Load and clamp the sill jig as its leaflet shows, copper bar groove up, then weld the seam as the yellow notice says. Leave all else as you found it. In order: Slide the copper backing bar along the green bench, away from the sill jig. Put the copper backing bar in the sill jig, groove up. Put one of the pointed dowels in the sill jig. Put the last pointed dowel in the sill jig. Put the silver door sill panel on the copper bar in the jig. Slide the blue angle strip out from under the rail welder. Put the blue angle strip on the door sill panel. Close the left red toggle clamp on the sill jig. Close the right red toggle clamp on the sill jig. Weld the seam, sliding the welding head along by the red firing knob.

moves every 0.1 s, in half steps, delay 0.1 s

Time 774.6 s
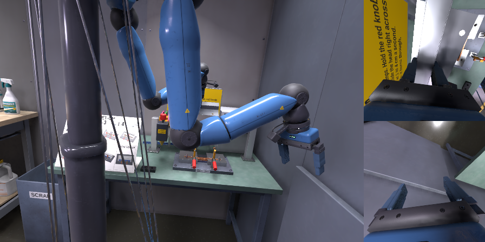C514 R600567380535594503455514588094e506542372 L533550532506591540490541409038e467536476

L522598464477494504500
L517602466477496504500
L516600468477498501500
L515600472477498501500
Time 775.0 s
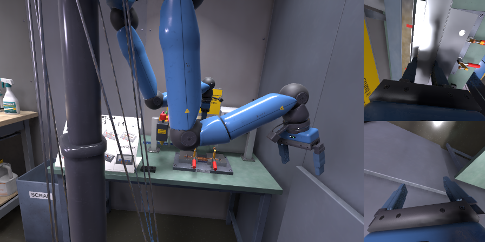C514 R600567380535594503455514588094e506542372 L539572524501597525493525403038e469536476

L516602475478498502500
L516602479479498500500
L511600483479498500500
L507584488484500500500
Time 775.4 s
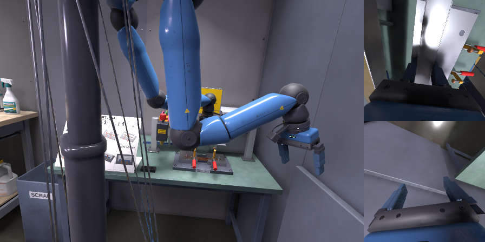C514 R600567380535594503455514588094e506542372 L543596518500600509495509401038e471534478

L502566492488500500500
L498538495
hold
L498498499
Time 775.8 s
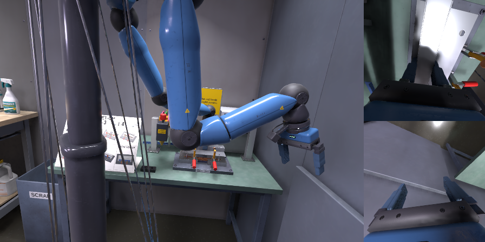C514 R600567381535594503455514588094e506542372 L544612516499600500495500400038e476531481

hold
hold
L498500499
L496506498
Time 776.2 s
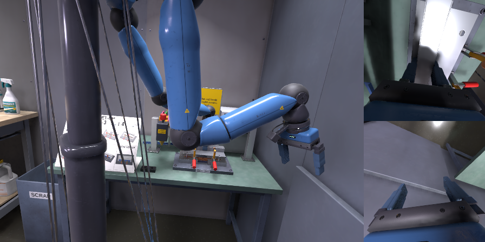C514 R600567380535594503455514588094e506542372 L544612516500600500495500400038e476531481

L496508498
L498508499
L500508500
L500510500
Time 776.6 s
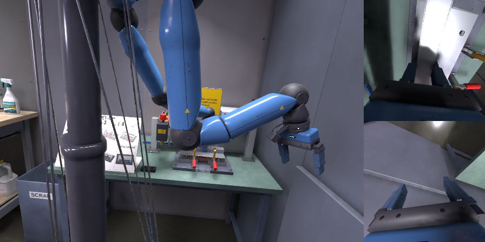C514 R600567381535594503455514588094e506542372 L544615516499600500495500400038e477531481

L500508500
L501508498
L501510498
L498510499
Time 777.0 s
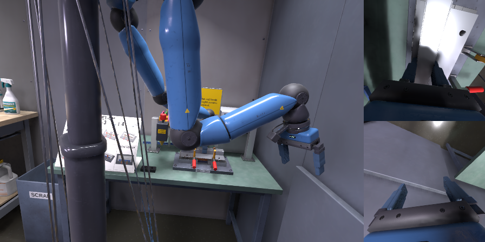C514 R600567381535594503455514588094e506542372 L544618516499600500495500400038e478530482

L498508499
L498506499
L498504499
L500502500
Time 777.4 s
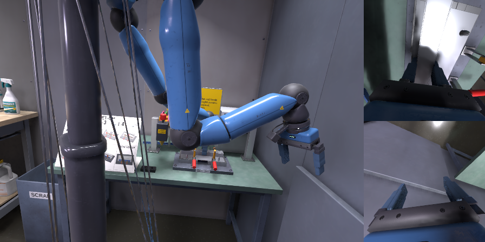C514 R600567380535594503455514588094e506542372 L544620516500600500495500400038e479529482

hold
hold
hold
L498504499500500500514
hold
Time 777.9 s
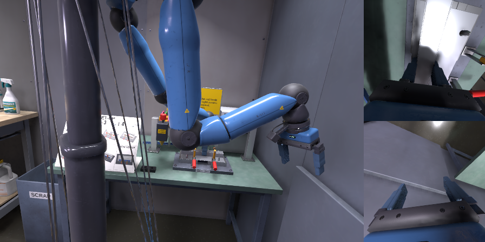C514 R600567380535594503455514588094e506542372 L544620516500600500495500400038e479529483

hold
hold
hold
hold
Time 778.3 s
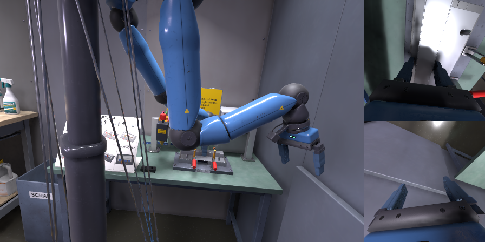C514 R600567380535594503455514588094e506542372 L544621516499600500495500400052e480529483

L500492500
L500470500
L495450502501500498500
L479436505502500496500
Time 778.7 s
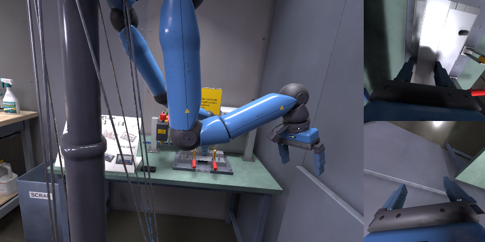C514 R600567380535594503455514588094e506542372 L544616516500600500495500400052e476531481

L464426507505498496500
L446420511507496492500
L433418513508496490500
L432418515509496491500
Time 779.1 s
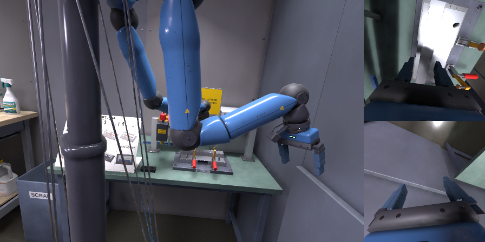C514 R600567380535594503455514588094e506542372 L535600518506600504497504400052e460539474

L435418519509496491500
L439416523509496491500
L442412527511496492500
L440414526511498492500
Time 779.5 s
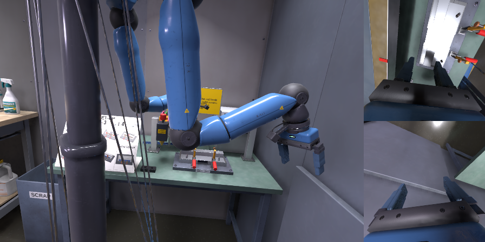C514 R600567380535594503455514588094e506542372 L522583522512599511500511401052e451541470

L437418527510498490500
L431422530510496490500
L424428534509496491500
L421438536508496493500
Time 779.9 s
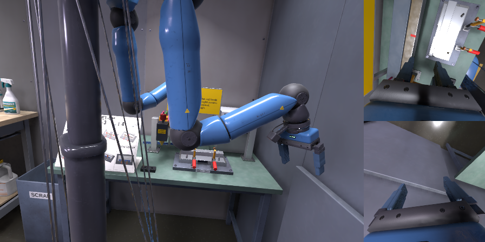C514 R600567380535594503455514588094e506542372 L506562529521596520504520402052e443542467

L417452539508498493500
L414464544507498495500
L409478545505498496500
L408492547502498497500
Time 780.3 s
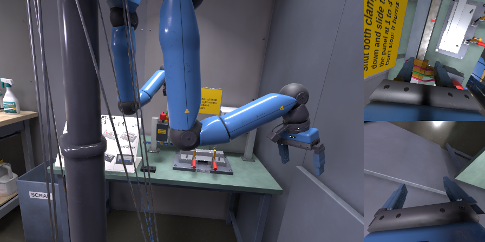C514 R600567380535594503455514588094e506542372 L490553536525593525506525403052e440543465

L408504550501498498500
L412514552
L415526551498500499500
L419538556496500500500
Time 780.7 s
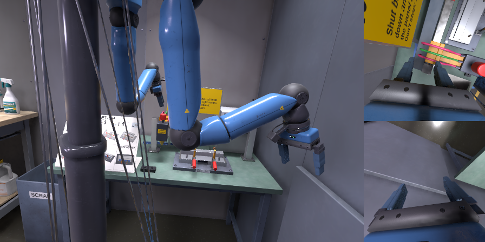C514 R600567380535594503455514588094e506542372 L468554549528593526508525403052e438543468

L426552560494500503500
L439566557490500506500
L449578554488500505500
L462588548488500505500
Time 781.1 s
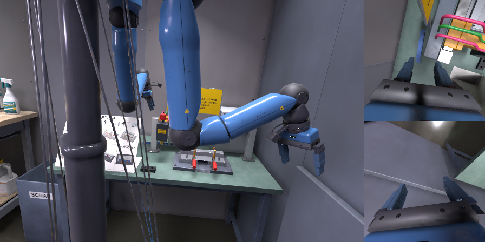C514 R600567380535594503455514588094e506542372 L453567561527594519507518402052e436541477

L475594541488500505500
L486598533490500506500
L495600529490500506500
L503602524488500505500
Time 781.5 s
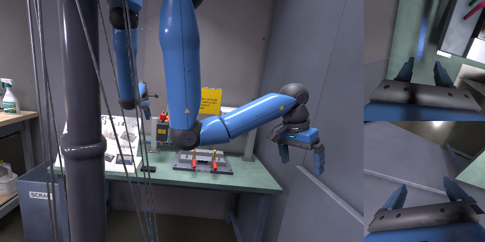C514 R600567380535594503455514588094e506542372 L448588570524597510506509401052e436539485

L507604520491498504500
L513606514492498502500
L514600508494500503500
L510578503496500503500
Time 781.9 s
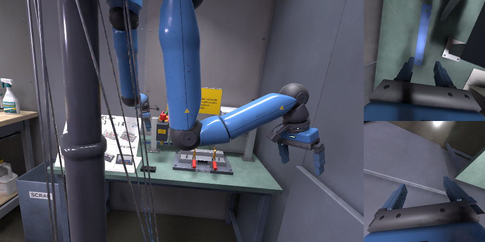C514 R600567380535594503455514588094e506542372 L450612574521598503506501400052e437536495

L507554499497500501500
L504526500
hold
L501500498
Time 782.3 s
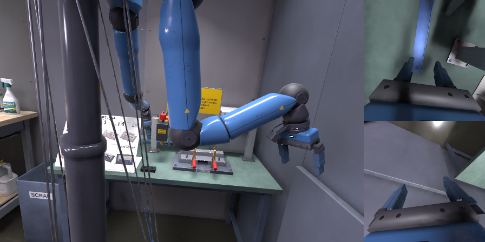C514 R600567380535594503455514588094e506542372 L451621574521598501506499400052e437534499

hold
L500500500
hold
L499500502
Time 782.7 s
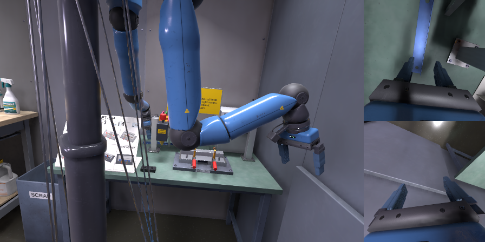C514 R600567380535594503455514588094e506542372 L451621574521598501506500400052e437534499

hold
L500500500
hold
hold
L499518502500500500474
